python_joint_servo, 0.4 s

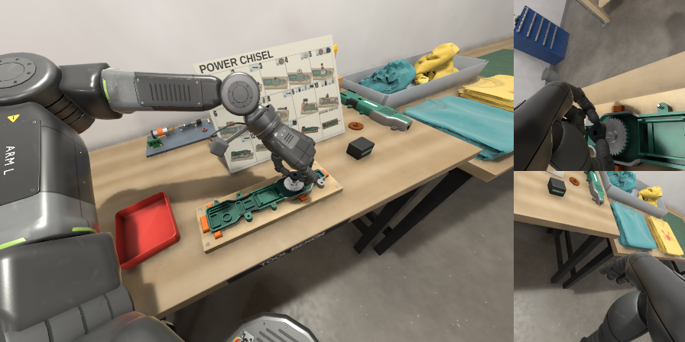R joints 134 86 -67 125 -72 100 -150, 332 -336 204, 0 0 -100, 97 26 0, 96, tips 15 -12 123, 21 106 124, 4 106 125, -13 107 122, -28 104 102. L joints -40 129 58 115 135 -46 -58, 447 119 56, 22 -5 -97, 14 99 -2, 13, tips 17 -27 107, 18 -66 108, 6 -45 63, -10 -43 56, -22 -42 51. Torso joints 157. Base. Head 29 35. Camera 172 41 375, 58 39 -71, 47 -88 -10
right.servo_j([2.343, 1.508, -1.167, 2.181, -1.249, 1.750, -2.622])
right.gripper.move(0.096)
right.move_thumb(0.015, -0.012, 0.123)
right.move_index(0.021, 0.106, 0.124)
right.move_middle(0.004, 0.106, 0.125)
right.move_ring(-0.013, 0.107, 0.122)
right.move_little(-0.028, 0.104, 0.102)
left.servo_j([-0.691, 2.253, 1.006, 2.004, 2.353, -0.795, -1.019])
left.gripper.move(0.013)
left.move_thumb(0.017, -0.027, 0.107)
left.move_index(0.018, -0.066, 0.108)
left.move_middle(0.006, -0.045, 0.063)
left.move_ring(-0.010, -0.043, 0.056)
left.move_little(-0.022, -0.042, 0.051)
torso.move(0.157)
base.move(0.000, 0.000, 0.000)
head.move(0.498, 0.619)

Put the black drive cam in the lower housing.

left.servo_j([-0.696, 2.250, 1.000, 2.011, 2.345, -0.785, -1.020])
left.gripper.move(0.000)
left.move_thumb(0.018, -0.030, 0.105)
left.move_index(0.018, -0.061, 0.106)
left.move_little(-0.021, -0.041, 0.052)
